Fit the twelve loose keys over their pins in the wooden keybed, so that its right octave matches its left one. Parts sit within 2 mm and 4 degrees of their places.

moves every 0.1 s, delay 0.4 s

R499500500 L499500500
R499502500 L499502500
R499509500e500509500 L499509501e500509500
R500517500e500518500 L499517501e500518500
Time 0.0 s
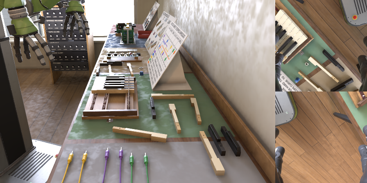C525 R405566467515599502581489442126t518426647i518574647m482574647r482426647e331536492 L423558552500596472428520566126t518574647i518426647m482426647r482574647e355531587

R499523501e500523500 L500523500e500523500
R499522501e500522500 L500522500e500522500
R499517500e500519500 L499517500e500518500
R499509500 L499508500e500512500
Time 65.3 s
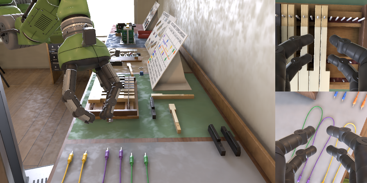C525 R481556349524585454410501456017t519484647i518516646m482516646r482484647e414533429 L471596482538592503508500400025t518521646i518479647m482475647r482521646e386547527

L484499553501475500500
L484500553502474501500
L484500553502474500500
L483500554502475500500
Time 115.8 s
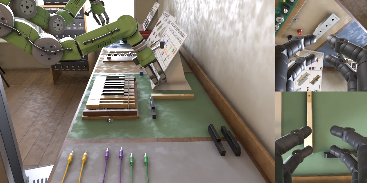C525 R528594492553585501502500400028t519478647i518522647m482522647r482478646e427552458 L443560646518585550433474570015t519516646i518484646m482484646r482515646e391549564

hold
hold
R499501499500500499500
R499501499
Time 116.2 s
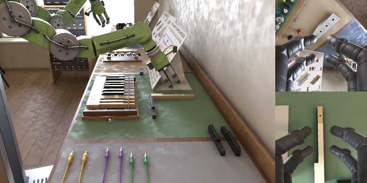C525 R539603497555583502502501400028t519478647i518522647m482522647r482478646e433551462 L443560646518585550433474570015t519516646i518484646m482484646r482515646e390549564

hold
R499501499
R499508499
R500516499
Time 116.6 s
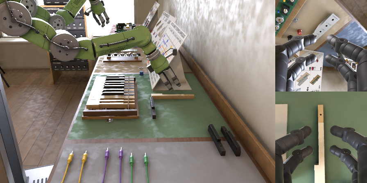C525 R539604497556583502502501400028t519478647i518522647m482522647r482478646e433551461 L443560646518585550433474570015t519516646i518484646m482484646r482515646e391549564

R500520499
R500517499
R499514499
R499509499
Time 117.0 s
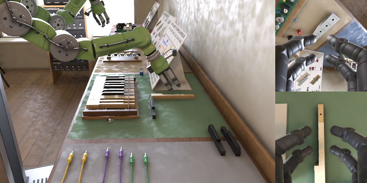C525 R539606497556583502502501400028t519478647i518522647m482522647r482478646e433552461 L443560646518585550433474570015t519516646i518484646m482484646r482515646e391549564

hold
hold
hold
Rt500506500i500495500m500495500r500505500
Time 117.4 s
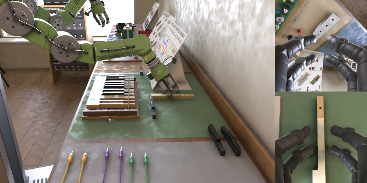C525 R539613497556583502502501400028t519478647i518522647m482522647r482478646e434553462 L443560646518585550433474570015t519516646i518484646m482484646r482515646e391549564

hold
Rt500506500i500495500m500495500r500505500
Rt500506500i500495500m500495500r500505500
Rt500506500i500495500m500495500r500505500
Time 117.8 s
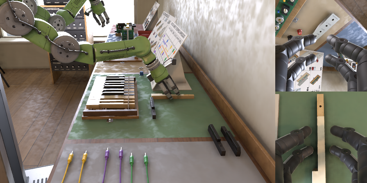C525 R539614497556583502502501400026t519479647i518521647m482521647r482479646e434553462 L443560646518585550433474570015t519516646i518484646m482484646r482515646e391549564

Rt500506500i500495500m500495500r500505500
Rt500506500i500495500m500495500r500505500
Rt500506500i500495500m500498500r500501500
Ri500495500m500500499
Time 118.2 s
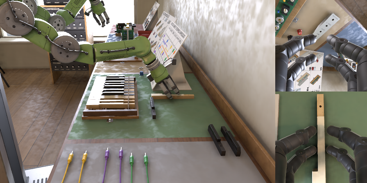C525 R539614497556583502502501400011t519488647i518515647m482515647r482485647e434553462 L443560646518585550433474570015t519516646i518484646m482484646r482515646e391549564

Ri500495500
R500497499m500498499r500502499
R499491499t500509495i500488494m500487495r500513494
R499482499t500519488i500474484m500472486r500528485
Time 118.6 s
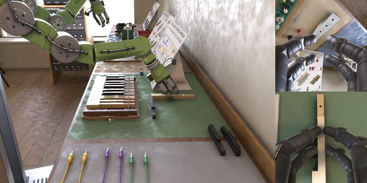C525 R539614497556583502502501400000t519495647i518509647m482513647r482487647e434553462 L443560646518585550433474570015t519516646i518484646m482484646r482515646e391549564

R499473499t500528481i500462472m500460474r500540474
R500474499t500529480i500460469m500458471r500542471
Rr500541471
R499497499m500459471
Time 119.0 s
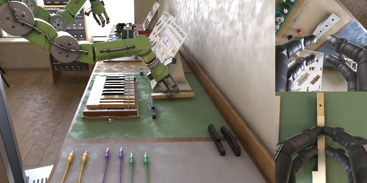C525 R539610497556583502502501400000t519496646i518507646m482512646r482489646e433552461 L443560646518585550433474570015t519516646i518484646m482484646r482515646e391549564

R499500499
hold
hold
R496484497
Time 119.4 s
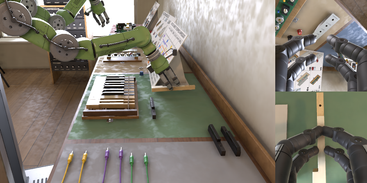C525 R539604497556583502502501400000t519497645i518507646m482511646r482489646e433551461 L443560646518585550433474570015t519516646i518484646m482484646r482515646e391549564

R490470494
R476469485500500501500
R462478477500500502500
R453489471500501502500
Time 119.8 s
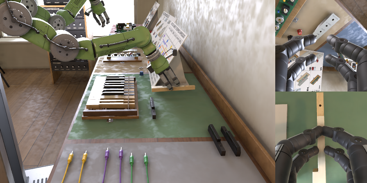C525 R539602497556583502502501400000t519497645i518507646m482511646r482489646e433551461 L443560646518585550433474570015t519516646i518484646m482484646r482515646e391549564

R451496470500501502500
R450500469500500503500
R450500469500500503500
R450501469500501503500
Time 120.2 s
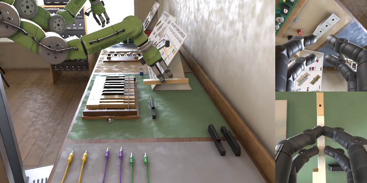C525 R525592489555583502502501400000t519497645i518507646m482511646r482489646e420553455 L443560646518585550433474570015t519516646i518484646m482484646r482515646e391549564

R449501470499501503500
R449500470499500503500
R449500469
R450501469500501502500
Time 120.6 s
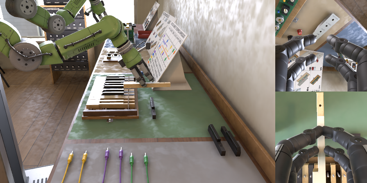C525 R505592476553585502502501400000t519497645i518507646m482511646r482489646e401555445 L443560646518585550433474570015t519516646i518484646m482484646r482515646e391549565

R453504471500501503500e452494488 Le500499500
R465514479
R480521488
R492516494
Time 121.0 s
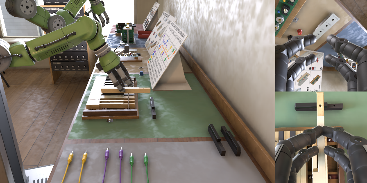C525 R484593464550586502502501400000t519497645i518507646m482511646r482489646e380553437 L443560646518585550433474570015t519516646i518484646m482484646r482515646e391549565

hold
hold
hold
R499502499
